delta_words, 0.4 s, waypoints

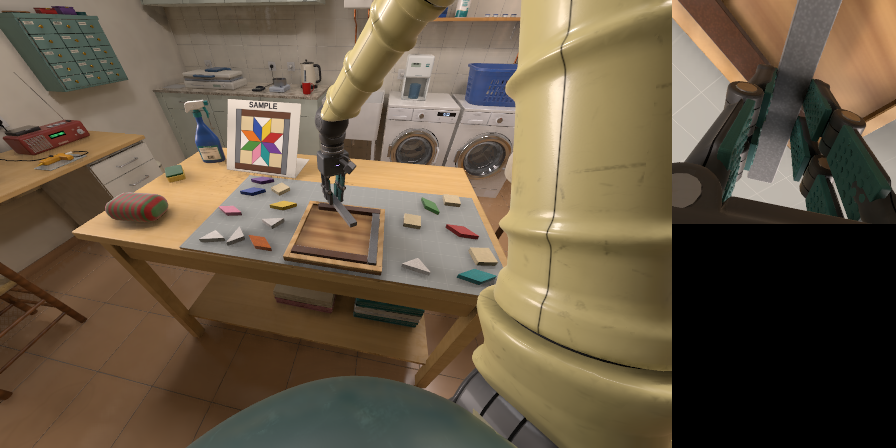R -8 410 610, 1 100 1, -90 1 -43, 23. Base. Head -22 41. Camera 1361, 0 66 75, 100 0 0

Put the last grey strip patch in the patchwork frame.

R left 51 down 2 near 23 cw 17 close 5 B500500500
